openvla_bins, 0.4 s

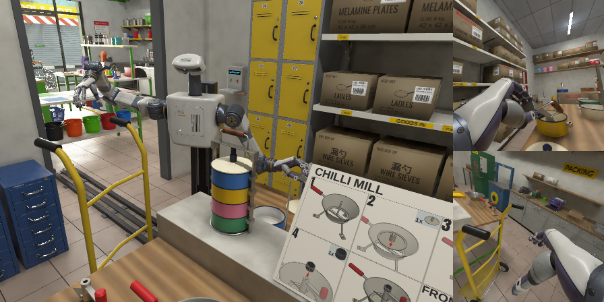R -630 -218 1349, 28 96 4, -30 13 -95, 96, tips 15 -12 123, 21 106 124, 4 106 125, -13 107 122, -28 104 102. L 319 108 1204, 53 65 -54, -67 71 20, 16, tips 16 -32 124, 23 -62 125, 5 -64 125, -12 -58 122, -28 -59 109. Base. Camera 638, 2 -94 -34

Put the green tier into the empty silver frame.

128 128 128 128 128 128 255 128 128 128 128 128 128 128 128 128 128 128 128 128 128 128 130 114 118 140 145 117 2 128 128 128 128 128 128 128 128 128 128 128 128 128 128 128 128 128 128
